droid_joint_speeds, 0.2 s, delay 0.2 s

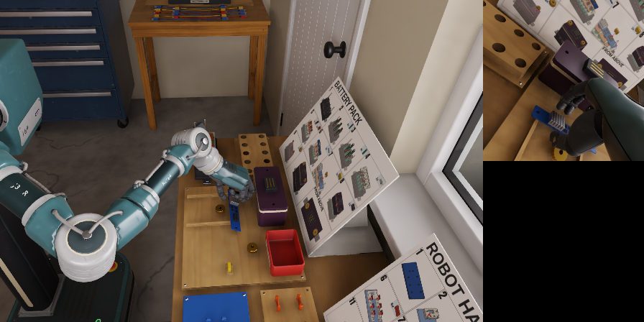R joints 65 35 -75 99 39 -76 62, 598 -55 31, -2 0 -100, 100 3 -2, 34, tips 15 22 124, 24 71 125, 6 72 125, -10 40 66, -21 39 60. Torso joints 601. Camera 563 -749 758, 6 75 -65, 100 -6 2

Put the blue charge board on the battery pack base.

[-0.03, 0.00, -0.01, -0.01, -0.03, 0.03, 0.00, 0.65, 0.000, 0.000, 0.000, 0.000, 0.000, 0.000, 0.000, 0.000, 0.000, 0.000, 0.000, 0.000, 0.000, 0.000, 0.000, 0.000]
